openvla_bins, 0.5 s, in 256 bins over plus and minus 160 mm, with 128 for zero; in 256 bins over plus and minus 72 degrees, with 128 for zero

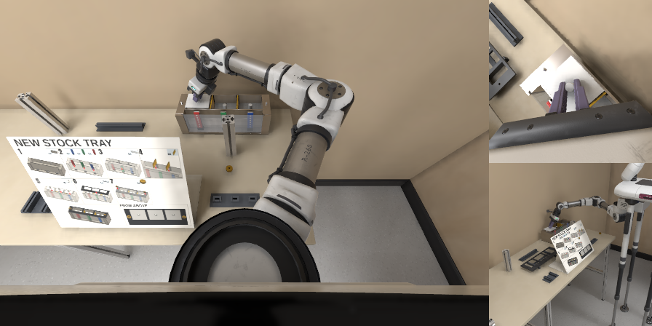R -186 -262 743, -42 26 87, 52 -72 47, 15. Base. Head 0 57. Camera 613, 0 -54 -84

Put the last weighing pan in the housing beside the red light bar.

128 131 132 128 128 128 0 128 128 128 128 128
